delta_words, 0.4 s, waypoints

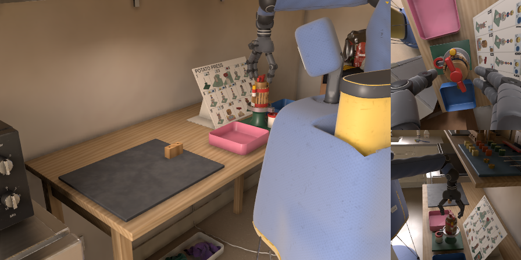R 299 401 1656, 0 100 0, -53 1 85, 83, tips 0 -53 177, 15 52 177, -15 53 178. Base. Camera 645, 0 37 93, 100 0 0

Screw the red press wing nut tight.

R right 1 up 5 near 2 open 19t500487500i500514500m500513501 B500500500
